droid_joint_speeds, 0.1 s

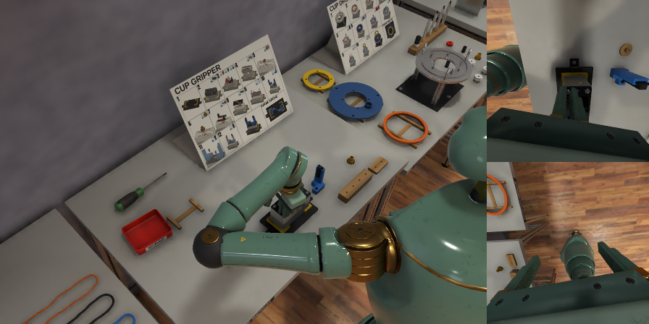R joints 141 84 -111 131 -119 130 -129, 330 -360 233, -1 0 -100, -77 -64 0, 110. L joints 73 73 -68 134 -135 115 128, 356 299 99, 0 0 -100, 96 27 0, 8. Torso joints 305. Base. Camera -325 598 1184, 62 -17 -76, -26 -97 0

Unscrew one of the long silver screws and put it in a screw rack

[0.00, 0.00, 0.00, 0.00, 0.00, 0.00, 0.00, 0.00, 0.00, 0.00, 0.00, 0.00, 0.00, 0.00, 0.00, 1.00, 0.000, 0.000, 0.000, 0.00]
